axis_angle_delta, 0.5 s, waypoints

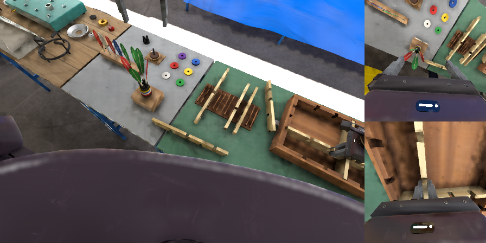R 366 -559 46, 0 0 -100, 93 -37 0, 12. L 564 196 365, 0 0 -100, 0 -100 0, 110. Base. Camera 116 8 656, 42 7 -91, 17 -99 0

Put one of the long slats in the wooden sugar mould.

right position: 0.0 0.1 -0.9; gripper: 0.0
left position: 0.0 0.0 0.0; rotation: -0.68 -0.73 0.05 0.1
base: 0.0 0.0 0.0
